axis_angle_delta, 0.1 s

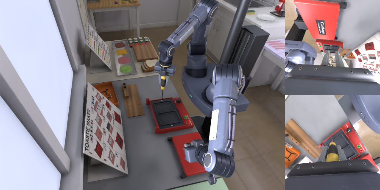R 379 59 1019, -1 -2 -100, -84 55 0, 29. L 387 484 1007, 0 -70 -71, 100 0 0, 18. Base. Camera 662 840 1691, -14 -71 -69, -98 20 -1

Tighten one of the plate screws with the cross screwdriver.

right position: 0.0 0.0 0.0; rotation: 0.00 0.00 1.00 22.9; gripper: 0.0
left position: 0.0 0.0 0.0
base: 0.0 0.0 0.0
